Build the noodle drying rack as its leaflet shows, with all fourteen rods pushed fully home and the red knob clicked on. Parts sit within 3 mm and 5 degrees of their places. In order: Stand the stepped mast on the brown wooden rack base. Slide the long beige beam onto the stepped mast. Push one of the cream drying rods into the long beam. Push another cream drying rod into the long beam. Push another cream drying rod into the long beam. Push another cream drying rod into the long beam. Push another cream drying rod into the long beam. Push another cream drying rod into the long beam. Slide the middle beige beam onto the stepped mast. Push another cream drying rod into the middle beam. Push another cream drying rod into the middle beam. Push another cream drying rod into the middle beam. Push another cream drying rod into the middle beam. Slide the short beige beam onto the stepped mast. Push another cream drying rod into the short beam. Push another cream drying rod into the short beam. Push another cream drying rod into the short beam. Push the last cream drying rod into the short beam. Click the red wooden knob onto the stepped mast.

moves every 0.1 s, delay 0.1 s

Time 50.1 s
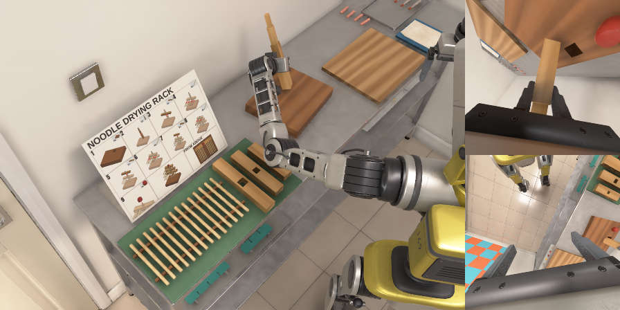C555 R634707449500600500401500517110e696684431 L542776540540559570409533525032e534761432

L496497501509514511500
L496498501510514511500
L496500501510514510500
L496502501509513510500
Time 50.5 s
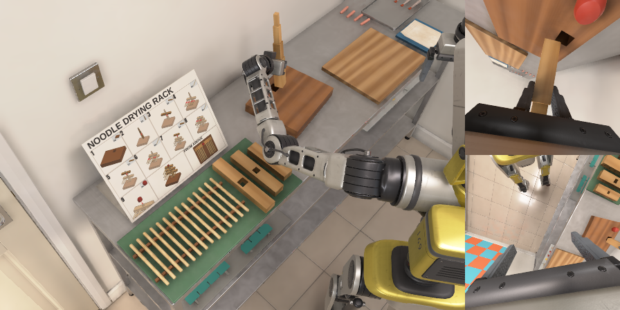C555 R634707449500600500401500517110e696684431 L540775540546556569413513547032e533759434

L497509501505508507500
L499515500502503503500
L501511500
L500504500
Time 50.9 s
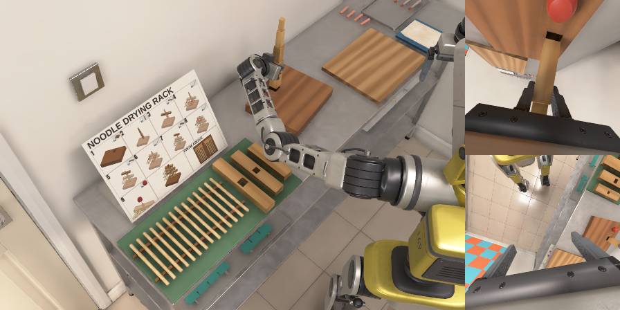C555 R634707449500600500401500517110e696684431 L539778541549554568419500558032e533758435

hold
L500500500500501500500
hold
hold
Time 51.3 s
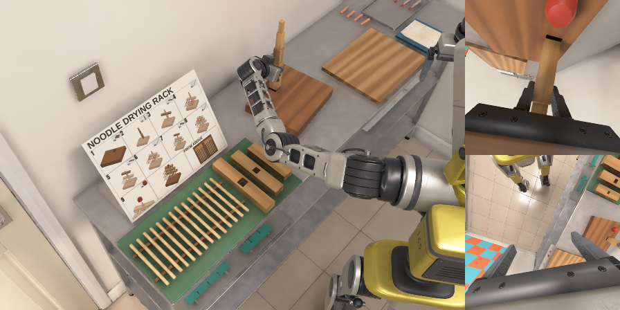C555 R634707449500600500401500517110e696684431 L539779541550554568419500559032e534758435

hold
L499501500501500500500
L498504500
L499506500
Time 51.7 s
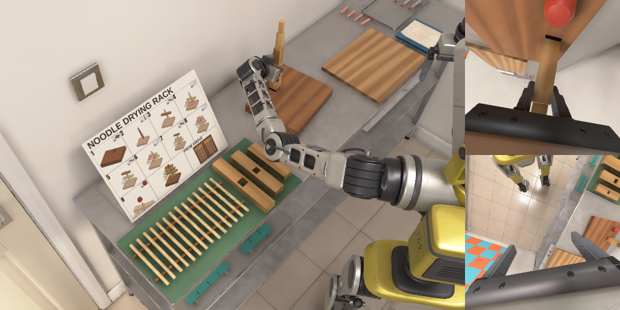C555 R634707449500600500401500517110e696684431 L538780541550554568419500559032e534758435

L500505500
L500505500
L500506500
L500506500
